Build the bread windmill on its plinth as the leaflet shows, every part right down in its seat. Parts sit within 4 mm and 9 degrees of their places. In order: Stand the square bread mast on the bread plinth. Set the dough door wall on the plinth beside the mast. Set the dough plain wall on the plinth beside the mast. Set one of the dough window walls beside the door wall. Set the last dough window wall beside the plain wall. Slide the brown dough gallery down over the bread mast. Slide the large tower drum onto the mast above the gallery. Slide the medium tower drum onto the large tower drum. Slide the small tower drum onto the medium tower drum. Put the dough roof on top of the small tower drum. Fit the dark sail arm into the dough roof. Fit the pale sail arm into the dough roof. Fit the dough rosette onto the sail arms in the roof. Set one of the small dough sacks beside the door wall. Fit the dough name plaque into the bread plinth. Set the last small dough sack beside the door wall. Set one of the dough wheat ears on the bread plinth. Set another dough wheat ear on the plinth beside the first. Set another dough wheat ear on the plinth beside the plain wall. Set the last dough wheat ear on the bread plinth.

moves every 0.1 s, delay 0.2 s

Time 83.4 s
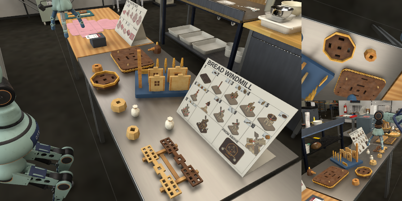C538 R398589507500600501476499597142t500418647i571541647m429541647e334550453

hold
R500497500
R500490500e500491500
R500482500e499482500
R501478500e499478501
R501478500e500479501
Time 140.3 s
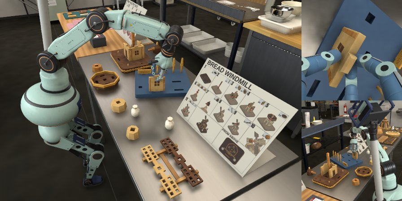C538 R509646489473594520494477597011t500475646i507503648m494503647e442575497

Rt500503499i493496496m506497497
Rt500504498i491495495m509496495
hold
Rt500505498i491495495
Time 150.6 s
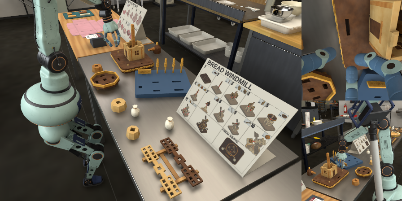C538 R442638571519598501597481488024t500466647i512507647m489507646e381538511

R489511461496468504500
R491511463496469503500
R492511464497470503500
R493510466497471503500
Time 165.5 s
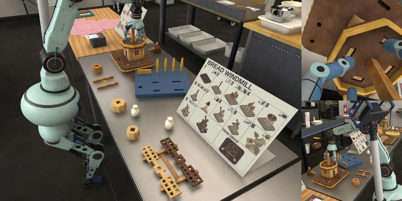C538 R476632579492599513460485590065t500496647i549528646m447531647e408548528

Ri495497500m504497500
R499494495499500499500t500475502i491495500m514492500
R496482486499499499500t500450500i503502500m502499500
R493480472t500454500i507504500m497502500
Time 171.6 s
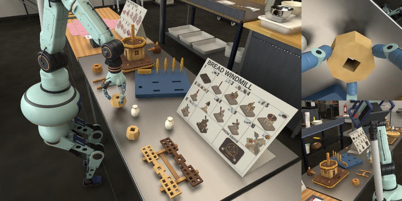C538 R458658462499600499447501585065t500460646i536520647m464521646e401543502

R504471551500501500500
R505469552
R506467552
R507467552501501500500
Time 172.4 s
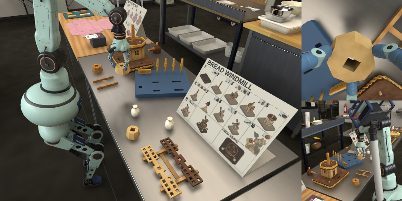C538 R462634505500600498448502586065t500460646i536520647m464521646e382538513

R508469552502501500500
R508469553502502500500
R508469553501502500500
R509469552501502500500
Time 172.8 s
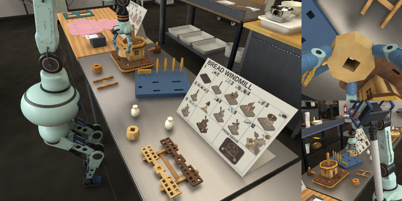C538 R465620527499600498450501587065t500460646i535520647m464520647e382538513

R508470553
R508472553501502500500
R508473555501503500500
R507476555501503501500
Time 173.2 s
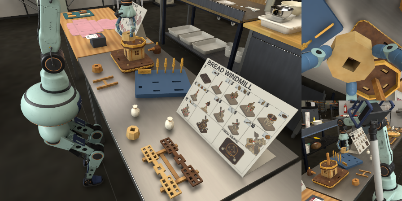C538 R468607550499600498452501588065t500460646i535520647m464520647e390540516

R505481554501502501500
R504486551501502500500
R501495544501503500500
R499504536501503500500
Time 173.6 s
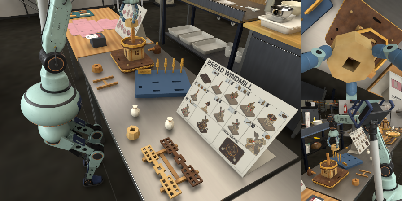C538 R471596574498600498456501590065t500460646i535520647m464520647e401545527

R498512523
R498515512501501500500
R499510504
hold
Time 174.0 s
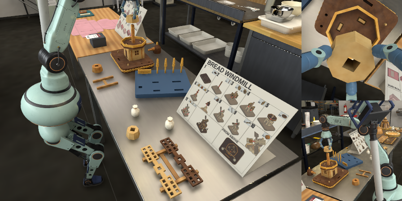C538 R471597590498600498459501591065t500460646i535520647m464520647e407550536

hold
hold
R499501500
R499502500501499500500
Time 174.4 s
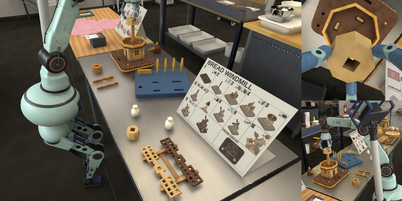C538 R471600591498600499460500592065t500460646i535520647m464520647e407550536

R499502500
R500503500
R500504500
R500504500
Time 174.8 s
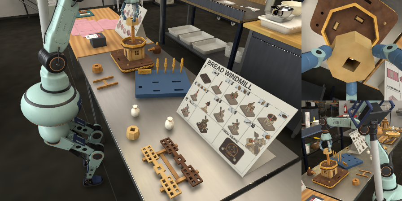C538 R471601591498600500459499591065t500460646i535520647m464520647e406549535

R500506500
R500508500i492495498m508496498
R500506500
hold
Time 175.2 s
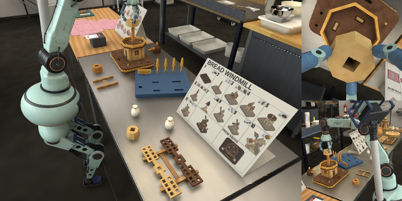C538 R471604591498600500459499591065t500460646i535520647m464520647e406549535

hold
hold
R500509500
R500520500
R500524500
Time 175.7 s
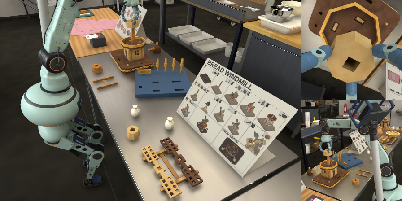C538 R471605591498600500459499591065t500460646i535520647m464520647e406549535

R500523500
R500524500
R500524499
R500523499
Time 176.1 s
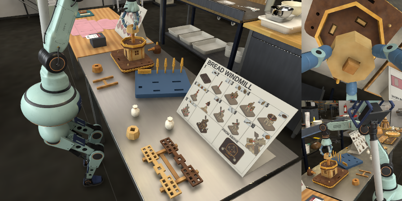C538 R471614591498600500459499591065t500460646i535520647m464520646e406549535

R500523500
R499524500
R499522500
R500515500
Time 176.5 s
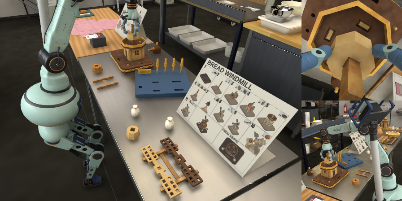C538 R471625591498600500459499591065t500460646i535520647m464520646e407550535

R500508500
hold
R500500500
hold
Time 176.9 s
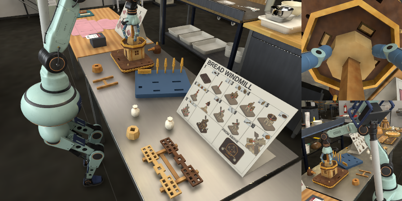C538 R471632591498600500459499591065t500460646i535520647m464520646e408550535

hold
Rt500503499i496498499m504498499
R500499500t500499500i499500500m500500501
R500497500t500498500i502501500m498501500
R500494500t500496500i504502500m496502500
R500486500t500489500i509505500m491505499
R500476500t500488500i510506500m491505500
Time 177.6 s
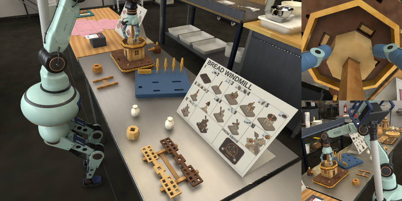C538 R471632591498600500459499591068t500459646i536521647m463521647e408550535

R500464500m493504500
R497456500
R483460501499501500500
R469473501
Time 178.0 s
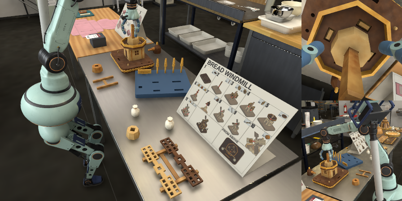C538 R471622591498600500459499591089t500447646i546526647m454526647e406549534

R458495492500501501500
R454518480500502502500
R458530472499503502500
R461536469499504503500
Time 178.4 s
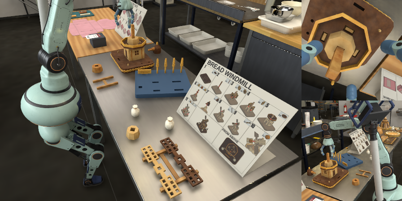C538 R459611590498600500460500592092t500446646i547527647m453527647e398544529

R464539468500504503500
R467540467499504503500
R469541467499504503500
R470541468499505504500
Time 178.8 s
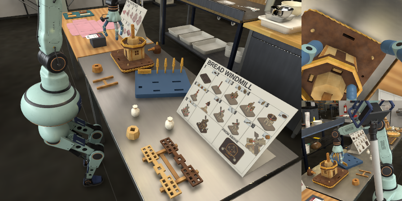C538 R441626577495600500466499594092t500446646i547527647m453527647e386539517

R469540470499505504500
R470538474498505503500
R471533479498505503500
R473529485499505503500
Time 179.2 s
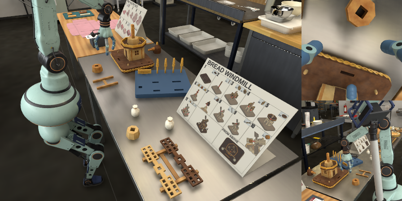C538 R426644563490600499473498596092t500446646i547527647m453527647e380538510

R477521492499504503500
R481513497499503502500
R488507499
hold
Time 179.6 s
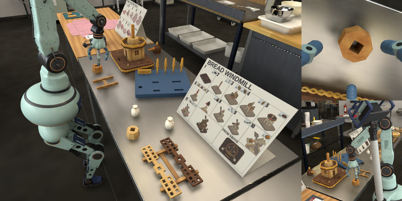C538 R414657556486599498480500598092t500446646i547527647m453527647e379537509

hold
hold
R501509501500500501500t500505500i495498500m504498500
R501518501
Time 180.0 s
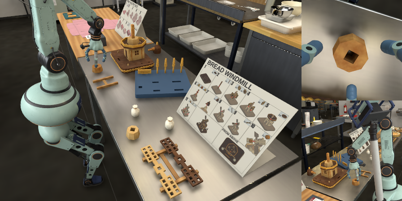C538 R411659555485599497481500598092t500446646i547527647m453527647e379537509

R500520501t500505500m504498500
R500517500t500505500i496497500m504498500
R500512500t500505500i496497500m504498500
R499508500t500505500i496497500m504498500
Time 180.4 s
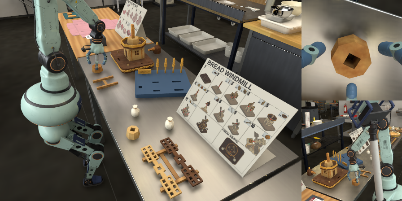C538 R412665556484599497481500598083t500451646i543525647m456525647e383538514

Rt500505500i496498500m504498500
R500501500t500505500i496498500m504498500
Rt500505500i496498500m504497500
Rt500505500i496498500m504497500
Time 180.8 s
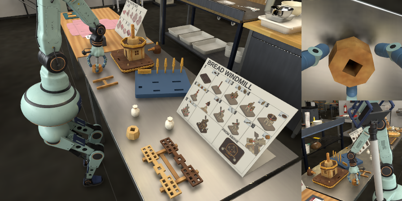C538 R411668556485599497481500598073t500457646i539522647m461523647e386539516

Rt500505500i496498500m504497500
Rt500505500i496497500m505498500
Rt500501500i499500500m501500500
Rt500503499i495497499m505497499
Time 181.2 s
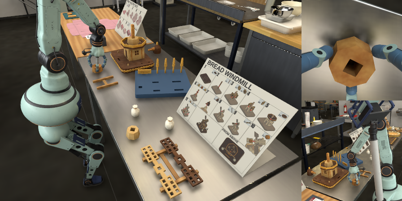C538 R411668556485599497481500598062t500462647i534520647m465520647e386539516

Rt500505499i493496498m507496498
hold
Rt500506499
Ri493496499m507496499
R500498500
R500495500
R500491500
R500488500
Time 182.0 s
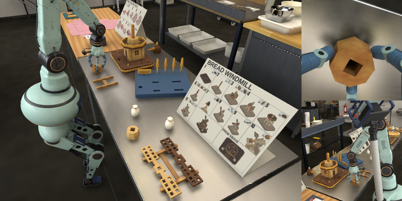C538 R411668556485599497481500598060t500464647i533519647m467519647e385539516

R500487500
R500488500
R500493500
hold
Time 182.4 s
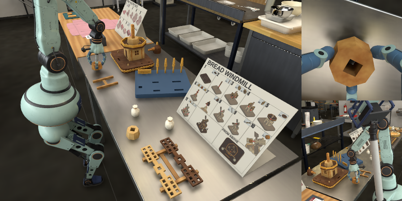C538 R411663556485599497481500598059t500464647i533519647m467519647e382538513

hold
R503485502500499500500
R507469505500497500500
R515459510500496500500
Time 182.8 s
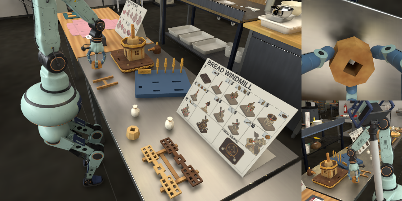C538 R412661556484599497481500598059t500464647i533519647m467519647e381538512

R523456515500496501500
R529455519500497501500
R531456520500497500500
R532456520500497500500i494495498m506495498
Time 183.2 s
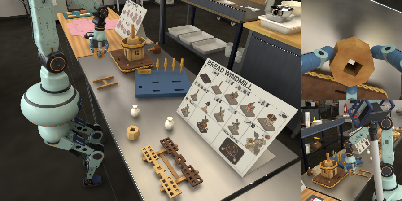C538 R419643561484599497475499597059t500464647i533519647m467519647e378537508

R533457520499497500500
R535458522499497500500
R536459523500497500500
R537461522500497500500
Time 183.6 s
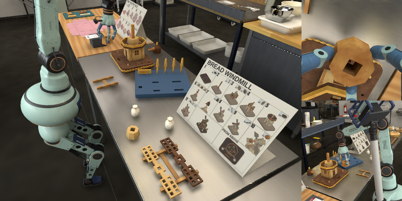C538 R434623570484599496471500596059t500463647i533519646m466519647e383538513

R537463522500496500500
R537467522500497500500
R537470522500497499500
R535476521500497499500
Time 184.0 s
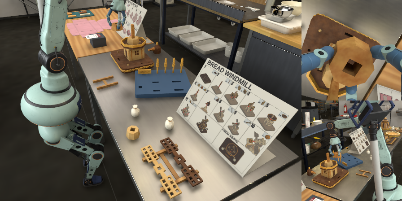C538 R450606580484599495466499594059t500463647i533519646m466518646e394542523

R533483519500498500500
R531495517500498500500
R528507514500497500500
R518515508
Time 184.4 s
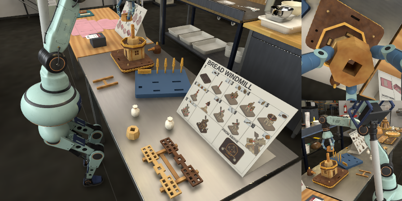C538 R465596589485599494462499592059t500463647i533519646m466518646e408550536

R508518503
R501511500
hold
R500500500
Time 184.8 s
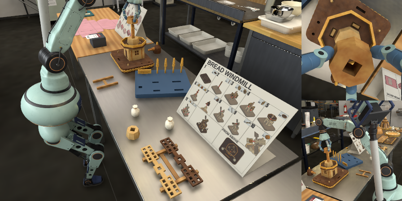C538 R472602591485599494460500592059t500463647i533519646m466518646e415557542

hold
hold
R500502500500499499500
R500504499
R500504499500500499500
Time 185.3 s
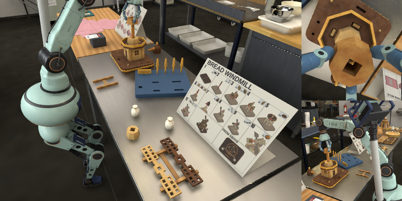C538 R472603591485599494460500592059t500463647i533519646m466518646e414556542

R500503500
R500503500
R500504500
R500507500
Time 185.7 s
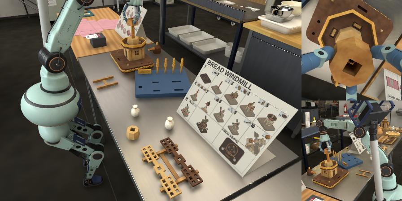C538 R472605591486599494459500591059t500463647i533519646m466518646e414555541

R500508500
R500505500
R500501500
hold
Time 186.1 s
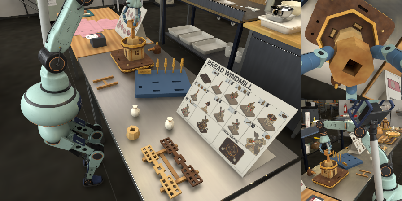C538 R472608591486599494459500591059t500463647i533519646m466518646e413555540

hold
R500508500
R500517500
R500521500
R499520500
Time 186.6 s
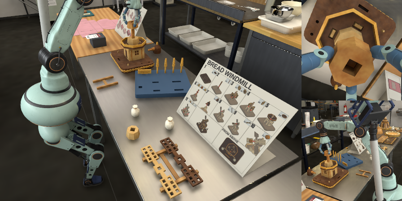C538 R472610591486599494459500591059t500463647i533519646m466518646e413555540

R499520500
R500520500
R500520500
R500519500
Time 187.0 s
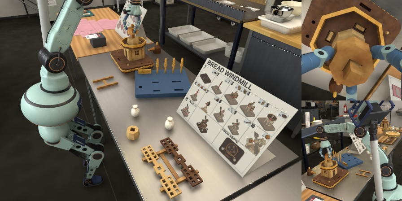C538 R471619591486599494459500591059t500463647i533519646m466518646e413554540

R500514500
R500508500
hold
hold
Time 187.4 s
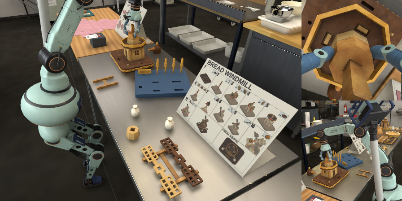C538 R471627591486599494459500591059t500463647i533519646m466518646e413555540

Rt500504499i496497499m504497499
R500499500t500501500i499499500m501499500
R500498500t500499500i501501500m499501500
R500495500t500497500i503502500m497502500
R500486500t500495500i504502500m496502500
R500475500t500488500i509505500m492505500
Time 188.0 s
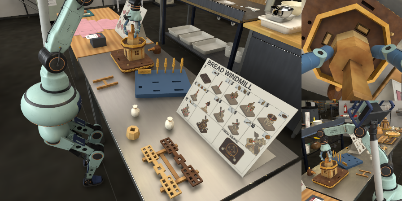C538 R471626591486599494459500591062t500462647i534520647m465519647e413555540

R500464499t500490500i507504500
R502459495t500494500
R508470476500502499500
R515485454500505499500
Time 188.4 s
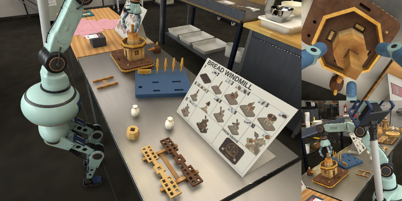C538 R471614591487599494459500591080t500451647i541524647m458524647e413554540

R514497441500505499500
R510506439499505499500
R506510440499505499500
R505512441500504499500
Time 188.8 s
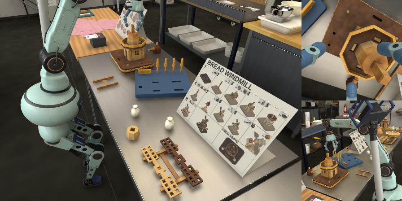C538 R477609571488599495465500594082t500451647i542524646m457524647e410550531

R505513440500504499500
R504514441499504499500
R503516440499504498500
R503516440499505498500
